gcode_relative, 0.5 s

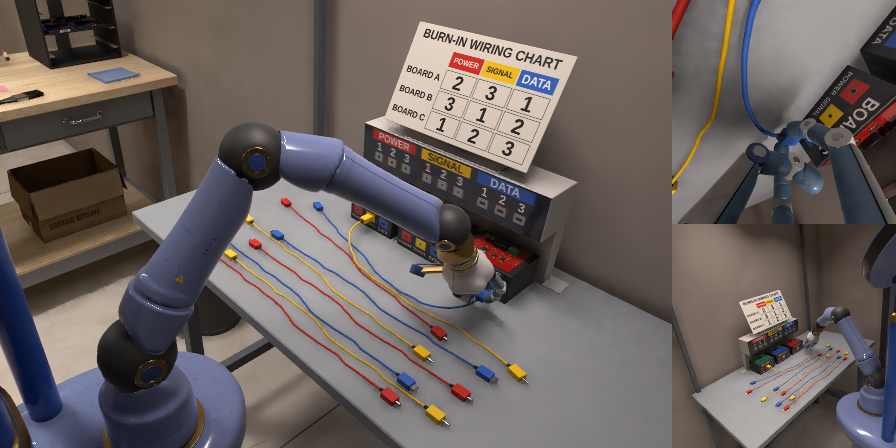R 639 -216 900, 54 -3 -84, 84 5 54, 23, tips 0 28 102, 14 4 144, -15 5 144. Base. Camera -133 -618 1569, 59 61 -53, 73 -68 3

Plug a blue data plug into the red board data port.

G91 G1 X6.1 Y-0.5 Z-5.6 A0.0 B0.2 C3.5 S7.8
